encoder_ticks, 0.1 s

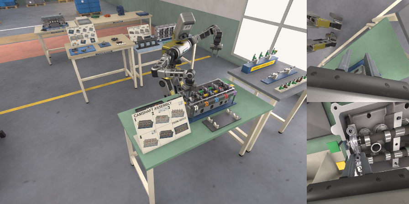R joints 74 83 -66 96 -91 98 41, 390 -468 182, 1 1 -100, 47 88 1, 15. L joints 123 49 -100 116 -64 94 -14, 363 179 292, 0 0 -100, 98 18 0, 34. Torso joints 417. Base. Camera 828 -1565 1042, -46 63 -62, 82 57 -3
2892,2988,1292,3144,1013,3159,2515,15,3448,2604,908,3363,1318,3121,1892,34,417,0,0,2048

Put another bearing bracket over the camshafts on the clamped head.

2885,2992,1289,3147,1013,3148,2515,1,3448,2604,908,3363,1318,3120,1893,34,417,0,0,2048
